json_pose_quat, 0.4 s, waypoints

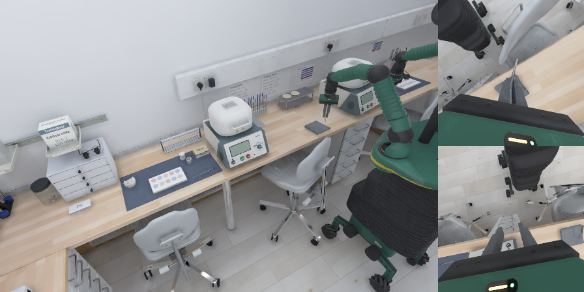R 402 -197 252, 0 0 -100, -1 100 0, 40. L 529 184 184, -1 0 -100, 70 72 -1, 7. Base. Camera -436 1347 1115, 72 -28 -63, -43 -90 -10
{"right": {"position": [0.402, -0.197, 0.252], "rotation": [0.001, 0.004, -1.000, 0.001], "gripper": 0.040}, "left": {"position": [0.529, 0.184, 0.184], "rotation": [0.006, -0.376, -0.927, 0.002], "gripper": 0.007}, "base": [0.000, 0.000, 0.000]}

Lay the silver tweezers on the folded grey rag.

{"right": {"rotation": [0.002, 0.004, -1.000, 0.001]}, "left": {"position": [0.612, 0.139, 0.069], "rotation": [0.001, -0.376, -0.927, 0.000], "gripper": 0.005}}
